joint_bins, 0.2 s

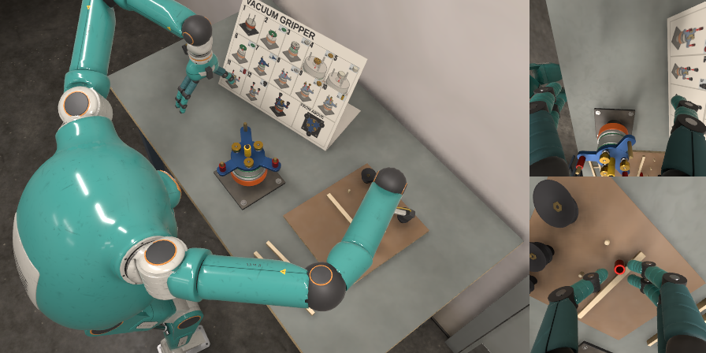R joints 106 69 -84 78 -80 84 -17, 588 -313 50, 0 0 -100, -67 -74 0, 26, tips 0 -22 145, 12 21 146, -12 21 146. L joints 126 85 -82 125 -65 90 72, 384 218 164, -1 0 -100, 100 9 -1, 126, tips 0 84 140, 12 -83 141, -12 -83 141. Torso joints 420. Base. Camera 63 -672 1284, 25 44 -86, 87 -50 0

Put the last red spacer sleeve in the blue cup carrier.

126 127 128 128 127 126 128 53 128 128 128 128 128 128 128 128 128 128 128 128 128 128 128 128 255 128 128 128 128 128 128 128 128 128 128 128 128 128
